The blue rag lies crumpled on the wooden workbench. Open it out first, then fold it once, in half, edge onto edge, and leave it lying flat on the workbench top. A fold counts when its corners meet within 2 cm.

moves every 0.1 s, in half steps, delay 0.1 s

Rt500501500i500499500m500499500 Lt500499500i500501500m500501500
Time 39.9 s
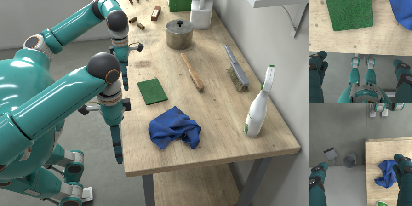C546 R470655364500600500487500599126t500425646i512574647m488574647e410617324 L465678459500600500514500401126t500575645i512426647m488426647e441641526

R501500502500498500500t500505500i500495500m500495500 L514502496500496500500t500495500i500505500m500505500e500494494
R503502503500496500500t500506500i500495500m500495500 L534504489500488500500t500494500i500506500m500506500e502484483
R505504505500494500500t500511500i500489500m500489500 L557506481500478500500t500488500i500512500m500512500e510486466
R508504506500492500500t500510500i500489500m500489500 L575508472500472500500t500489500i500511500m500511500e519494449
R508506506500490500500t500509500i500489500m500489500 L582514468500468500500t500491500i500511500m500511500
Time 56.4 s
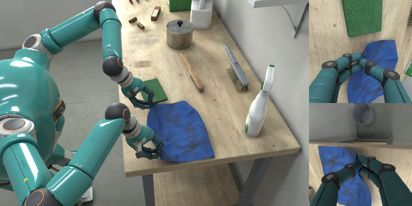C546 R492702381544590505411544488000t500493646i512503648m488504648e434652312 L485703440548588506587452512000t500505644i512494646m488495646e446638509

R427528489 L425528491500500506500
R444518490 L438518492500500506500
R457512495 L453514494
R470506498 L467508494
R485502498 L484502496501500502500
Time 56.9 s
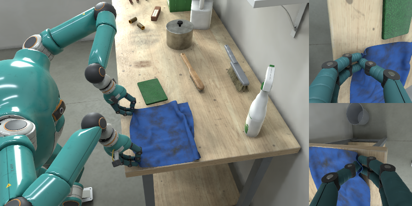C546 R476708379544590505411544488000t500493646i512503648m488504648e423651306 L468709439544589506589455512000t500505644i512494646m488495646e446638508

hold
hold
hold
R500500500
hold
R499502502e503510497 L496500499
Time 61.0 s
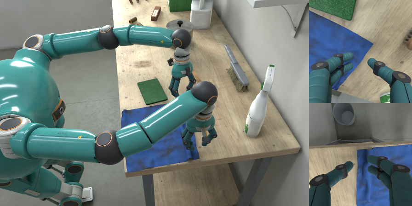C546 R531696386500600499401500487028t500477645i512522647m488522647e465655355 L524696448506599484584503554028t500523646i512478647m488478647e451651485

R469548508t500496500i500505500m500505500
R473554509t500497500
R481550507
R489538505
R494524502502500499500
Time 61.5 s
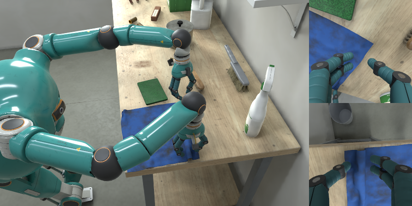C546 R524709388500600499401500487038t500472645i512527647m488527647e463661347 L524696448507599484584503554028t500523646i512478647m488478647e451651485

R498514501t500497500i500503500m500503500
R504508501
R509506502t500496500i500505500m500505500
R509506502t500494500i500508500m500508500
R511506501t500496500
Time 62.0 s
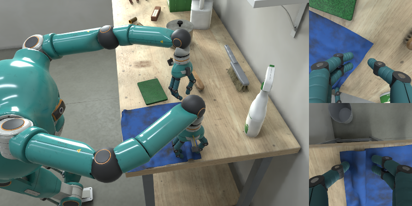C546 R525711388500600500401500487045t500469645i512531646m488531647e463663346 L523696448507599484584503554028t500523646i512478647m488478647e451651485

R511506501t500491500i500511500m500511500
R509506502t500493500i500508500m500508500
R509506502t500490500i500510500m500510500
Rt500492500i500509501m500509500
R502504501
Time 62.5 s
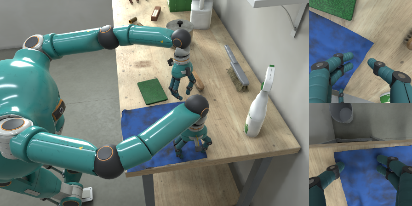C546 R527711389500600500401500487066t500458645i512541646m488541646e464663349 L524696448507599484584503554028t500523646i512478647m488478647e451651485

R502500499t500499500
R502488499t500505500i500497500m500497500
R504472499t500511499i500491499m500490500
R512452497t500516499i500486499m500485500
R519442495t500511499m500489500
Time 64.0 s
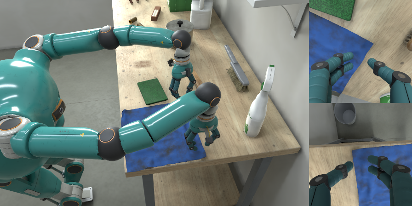C546 R534699387501600500401501487027t500478645i512522646m488522646e466656359 L524698449506599484584503554028t500523646i512478647m488478647e451652485

R508536508t500499501i500500501m500501501 L508542508499498498500
R508540506500498500500 L509544510
R505540503 L506542509500498500500
R502532501 L505536503
R502524501 L501528502
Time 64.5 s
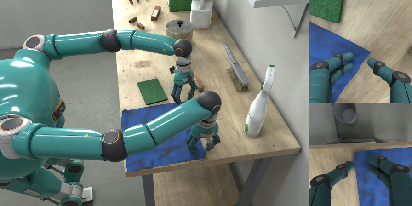C546 R536709389500600500401500485028t500477646i512522647m488522647e467661361 L526709451507598484583503556028t500523646i512478647m488478647e453657488

R502516501 L500516500
R502510501t500503500i500497500m500496500 L498514501t500497500i500503500m500504500
R500510500t500505499i500496499m500496499 L498514499t500495499m500504499
R498510499t500510497i500492498m500493498 L495514497t500490497i500505499m500507498
R497510497t500512495i500490497m500490497 L495514495t500487496i500508498m500509497
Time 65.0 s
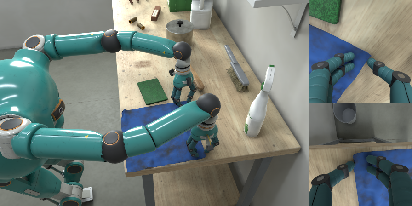C546 R535711389500600500401500485021t500480645i512519646m488519646e467662361 L526711450508598483583503556023t500521645i512481646m488481646e453659489

R495508497t500510496 L495512497i500507499
R495506497i500494499m500494499 L495510497t500493498i500505500m500506499
R495506497t500504500m500497500 L495510497t500496499i500504500m500504499
R495506497t500503500i500497500m500497500 L496508499t500497499i500503500m500504499
R493504498t500503500i500497500 L496508499t500497500i500502501
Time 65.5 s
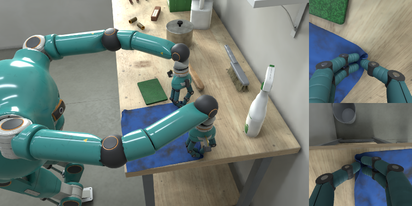C546 R534712388501600500401500485000t500492641i512509643m488509643e467663357 L524712449507598483583503555000t500508641i512490642m488490644e453659492

Rt500503499m500498500 Li500501501m500503500
Rt500503499i500498500m500498500 Lt500498500i500501502
R499502498t500503499i500498500 L501504502t500497499i500501501m500502500
R499500498m500498500 L502502501i500502501m500502500
R498494499t500503499i500498500 L501496502m500503500
R496488499t500504499m500498500 L498488501t500497500
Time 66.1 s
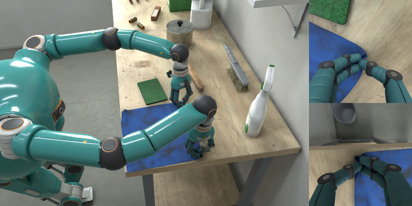C546 R533712388500600500401500485000t500494642i512506644m488506643e466663356 L523712449507598484583503556000t500505641i512494643m488494644e453658493

R492476500i500497499 L494478500t500499501i500501501m500501500
R487466499m500498500 L489470497t500502502i500499502m500499501
R487464499t500503499i500496499 L489464499
R491468498t500504499 L490466501t500501501m500500501
R496480499m500498499 L494480500t500498500i500502500m500502500
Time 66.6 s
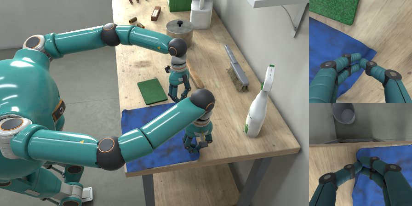C546 R530704388500600500401500485000t500495642i512506644m488505644e465660354 L521704449507598484583503556000t500506643i512493645m488494645e452655495

Ri500495499 Lt500500502i500502501m500501501
Rt500504498m500497499 Lt500500502m500502501
Ri500494498 Lt500503502i500498501m500498501
Rt500505498 Lt500497499i500503499m500503499
Rm500497499 Lt500492496i500507497m500507497
Lt500489494i500509496m500509496
Rm500496499
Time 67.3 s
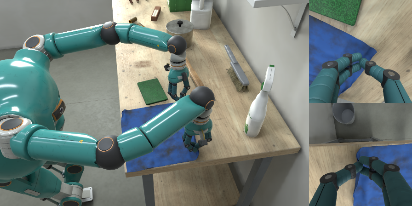C546 R530703388500600500401500485000t500496642i512505645m488505644e465659353 L520703449507598484583503556000t500505644i512495646m488495646e452653496

Lt500492496
hold
Ri500494498
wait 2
Rt500505498
hold
Ri500496498m500496498
Rt500505498
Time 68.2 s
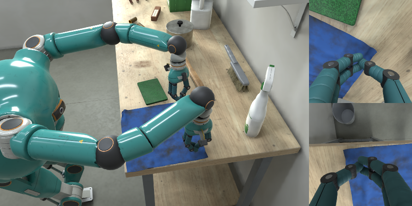C546 R530703388500600500401500485000t500497642i512503645m488504644e465659353 L520703449507598484583503556000t500503644i512497645m488497645e452653496

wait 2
Rm500495499
hold
R506500500t500504499i500497499m500496499 L506500500t500494497i500505498m500505498
R519500501t500496501i500504500m500504500 L518500504502500501500t500502500i500497500m500497500
R530502502501498502500t500485502i500515501m500514501 L524500504504500501500t500515501i500486501m500486501
R528506503t500480503i500519502m500518502 L521504503504500501500t500520501i500481501m500481501
R521508503t500483502 L519506503504500501500t500517501
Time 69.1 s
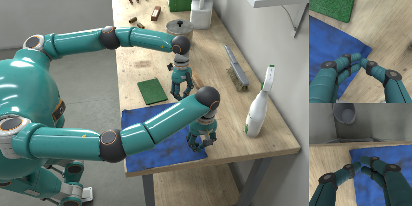C546 R534703388499600500401499485005t500489644i512511645m488511645e467658359 L524703449506599485583503556004t500511644i512490646m488490646e452654489

R519510501i500509501 L513510503t500509501e493518421
R510520499 L504520499e500512494
R502530499 L499530502
R500532500 L499532504
R501528502 L499528498
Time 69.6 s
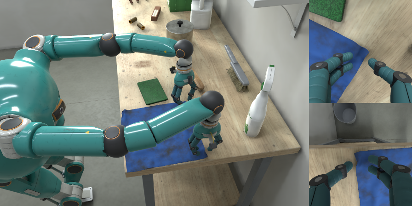C546 R537708388499600500401499484029t500476645i512523647m488522647e468660364 L526708450506599487583502556030t500524645i512477646m488477646e452658481

R500524500 L501522498
R500516500t500503500i500497500m500498500 L502516499t500497500i500503500m500503500
R498514499t500504499i500497499m500497499 L500514500t500496499i500502500m500502500
R496514499t500502500i500499500m500498500 L498514499t500491497i500506499m500506498
R496514499t500504500i500496500m500496500 L495514497t500485495i500511498m500510497
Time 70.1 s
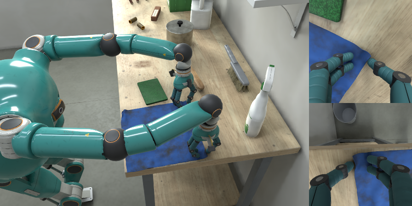C546 R536711388500600500401500484025t500478645i512520646m488520646e468662363 L525711449507599487583502556026t500522645i512479645m488479646e453659484

R493514498i500494501m500497501 L495512497i500510498m500510497
R491514498i500498501m500497501 L498512499t500491497i500508499m500508498
R491516498t500505500i500497501m500497501 L497510497t500494499i500506500m500506499
R491516496t500505500i500497501m500497501 L495508497i500505500m500505499
R491514496i500497501m500497501 L497508497t500496500i500504501m500504500
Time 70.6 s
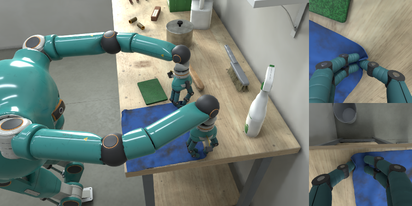C546 R535711388501600500401501484016t500480646i512514646m488513646e467663358 L523712448506599487583502556000t500506640i512491642m488491643e453659488

R493514498t500505500i500497501m500497501 L498508499t500496499i500504500m500504499
Rt500505500i500497501m500496501 L499506498t500496499
Rt500506500i500497501m500496501 Lt500495498i500503500m500505499
Ri500496500m500496500 L500506500
R499512498t500506499i500496500m500495500 L502504499
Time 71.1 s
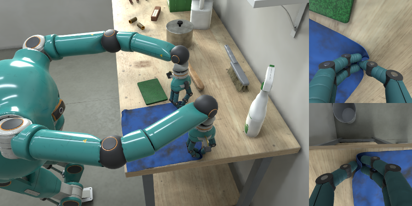C546 R534711388501600500401501484005t500486646i512508646m488507646e467663356 L523712448506599487583502556000t500505641i512494642m488493643e453659489

R500510500t500506499i500496500m500495500 L502502499t500494498i500503500m500505499
R496504499t500506500i500496501 L499496498
R493496498t500505500m500497500 L496488499i500504500
R489484497t500506500i500496500m500497500 L492478500t500495498i500503500
R487472497t500507499 L489470499t500499500i500500501m500501500
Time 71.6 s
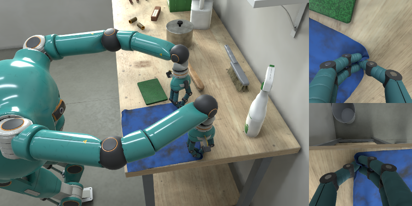C546 R533711388500600500401500484000t500490646i512504647m488503647e466663356 L522710448506599487583502556000t500505642i512494644m488494644e453658490

R489470499t500504498 L489470497t500500501i500499501
R494476500t500510495i500491496m500492496 L491476498
R498486501t500516492i500486494m500487494 L496488499t500499500
R498494501t500518491i500485493m500486493 L500496500i500501500
Rt500518491 L500500500t500498500
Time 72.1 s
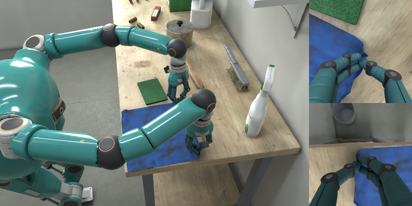C546 R531705387500600500401500484000t500492646i512504648m488502647e465660354 L520704447506599487583502556000t500506643i512493645m488493645e452654493

hold
hold
Li500502499m500503499
Lt500498499
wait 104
R496490501 L495490497
R488480501499500498500t500516492i500486494m500488494 L490480494502502499500i500502500
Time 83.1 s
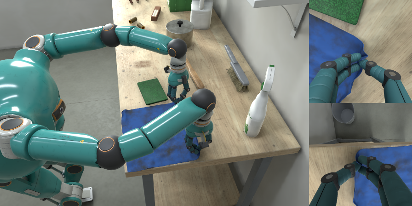C546 R531704387499600500401499484000t500492646i512503648m488501647e465660354 L520704447506599487583502556000t500505643i512493645m488493645e452654493

R477470500500500494500i500487494 L479472491503506495500t500499500
R464468497501500489500 L468470490506512490500m500502500
R443470497504500484500t500515493m500489495 L451472486510518485500
R422476496504500482500i500488494 L435478480514522482500m500503499
R413484492505500480500 L424488479516522481500t500498499m500503499
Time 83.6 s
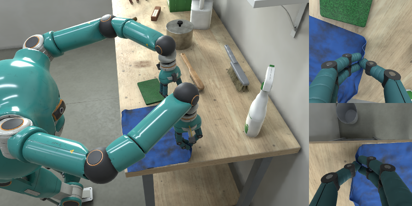C546 R520697387510600501402510484000t500492646i512503648m488501647e461657342 L511697444514599492588491546000t500506644i512494646m488493646e451648500

R413496492504500478500 L421498482516524481500
R414506490504500478500 L420508486516524481500
R416512489505500480500 L420516488516524483500
R419522484505500480500e431488436 L420522486519522485500
R422530480504500482500e428486441 L420524486519520485500
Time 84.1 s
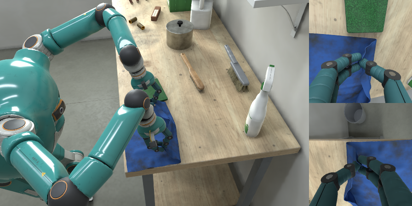C546 R498697385530595505406531485000t500492646i512503648m488501647e445655320 L490698440531595502592469523000t500506644i512494646m488494646e446640509

R422534478501500489500 L421526490512514491500
R423534477 L424530496
R435530480501500502500 L435530499
R448524485 L448524498
R464518489 L462518496
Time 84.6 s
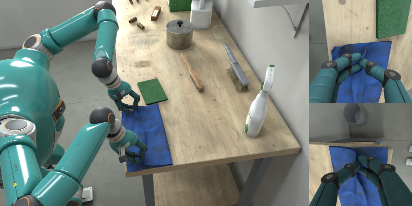C546 R478705379537593505408538486000t500492646i512503648m488501647e428652308 L471706439538592506591462514000t500506644i512494646m488494646e446638509

R475514492 L474514497
R487508497 L487510499
hold
L500500500
hold
hold
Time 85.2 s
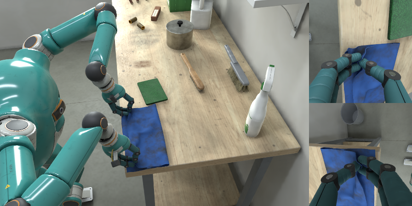C546 R474708378537593506408537486000t500492646i512503648m488501647e423651306 L466708438537593506592462514000t500506644i512494646m488494646e446639508

L500500500
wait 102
R496502499 L498502499
R492506500t500514493m500490495 L496506499501500502500
R492504500499500511500t500510495i500493496m500494496 L496504499499500511500t500500499i500500499m500501500
R494502500497500521500t500505497i500498497m500500498 L496500499497500519500t500504501i500496501m500497501
R494500502496500524500t500493499i500510499m500513500 L494502500496500524500t500510502i500492501m500492501
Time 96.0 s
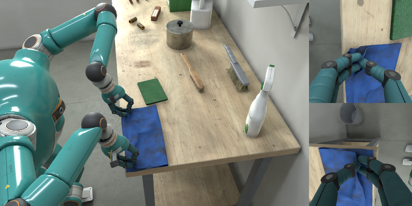C546 R472709378534594505407534486000t500492646i512504648m488502647e423651306 L465709438534594505593466514000t500506644i512494645m488494646e446639508

R490502501496500524500t500491500i500511499m500514500 L488504501496500524500i500492502m500491501
R482504496496500524500t500490500i500512500m500514500 L482504501496500524500i500494501m500494500
R480504493496500522500t500495500i500506500m500506500 L477504500497500521500
R478504494496500518500t500499500i500502500m500501500 L475504500498500517500t500501500
R474504495497500513500t500501500i500499500 L475502500497500513500
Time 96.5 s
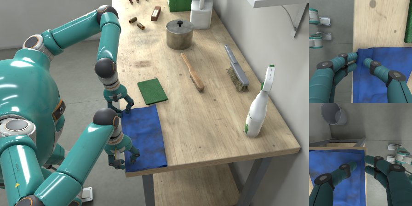C546 R468709377513599502402513485016t500483645i512516646m488516646e429653309 L461710438513599502598487515013t500516646i512485647m488486646e447643511

R476502494 L477498498e497492503
R482498494t500503500i500497500m500497500 L481496497t500499499i500501499e496488501
R495488497501500502500t500503499i500498499m500498499 L492486500501500502500t500496499i500504499m500502500
R508478500501500504500t500503500i500497500m500497500 L505478505499500504500t500496500i500504500m500503500
R519480501499500504500i500499500 L519480507499500504500t500498500i500502500m500501500
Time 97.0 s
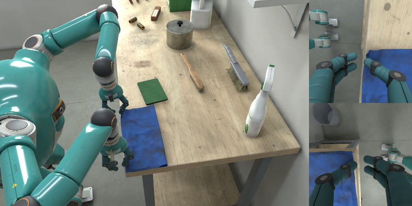C546 R463709376506600501401507485011t500485645i512514646m488514646e427652308 L455709438507600501599493515012t500515645i512486646m488485646e447642511

R525488501499500504500t500505498i500497499m500496499 L525488508499500504500t500495498i500504498m500505498
R529498500499500504500t500501500i500501500m500500501e520502511 L526500505499500504500t500499500i500501500m500501500
R529508500499500504500t500504499i500497499m500497499 L526508503499500504500t500496499i500503499m500503499
R523518502t500500501i500499501m500498500 L519518503501500504500t500494498i500505499m500505499
R517524502499500502500t500501500i500499500 L513524503501500504500t500501500i500499500m500499500
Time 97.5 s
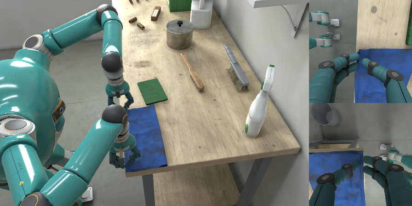C546 R470707376502600500401502485005t500489645i512512646m488511646e432653311 L461707439502600500599498515004t500510645i512490646m488489646e447643513

R509522502499500502500t500505498i500496499m500495498 L506524500t500498500i500502500m500502500
R502518501499500502500t500501500i500499500m500500501 L502518501499500502500t500503502i500498501m500499501
Rt500504499i500497499m500498499 Lt500499500i500501500m500501500
R500500500t500498501i500501501m500502501 L500500500t500495498i500504499m500504499
R500488500t500502500i500499500m500499500 L500488500t500493497i500505498m500505498
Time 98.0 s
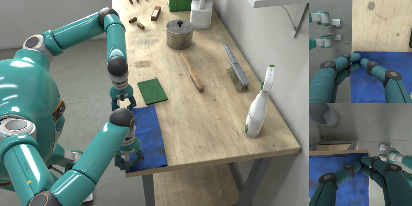C546 R472711376500600499401500485000t500492644i512509645m488507645e435655312 L463711440500600500599500515000t500508644i512492645m488491646e448647513

R502470499t500503499i500498499m500498499 L502468499t500495498i500504499m500504499
R504444499t500501500i500499500m500499500 L502444501t500501500i500500499m500499500
R505424497t500495501i500503501m500504501 L501426504t500506501i500495501m500495501
R506414498t500483502i500514502m500515502 L503414503t500518503i500484502m500485502
R506416500t500492501i500505501m500506501 L505416503t500509502i500492502m500493502
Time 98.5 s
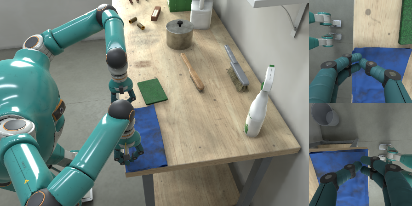C546 R473700376500600499401500485000t500493644i512508646m488507645e435653313 L463700440500600500599500515000t500506643i512494645m488493645e446642513

R506430498t500488500i500510500m500511500 L502430501t500513501i500488501m500488501
R505450497t500488500i500512500m500512500e505482509 L501450502t500513500i500488500m500487500
R503474497m500512500 L498472501
R502492499 Lt500507500m500493500
hold
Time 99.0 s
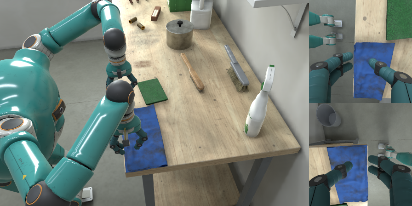C546 R474684376500600500401500485034t500474645i512525647m488525647e436648315 L463684441500600500599500515035t500527645i512475646m488475646e443634512

L502502499
R502502501t500504500i500495500m500496500 L504504499t500496500i500504500m500504500
R517518508t500505500m500495500 L519518495t500490500m500505500
R536538517t500505500i500494500m500495500 L537536490t500496500i500504500m500505500
R550560526t500505500i500494500m500495500 L555556487t500496500i500504500m500505500
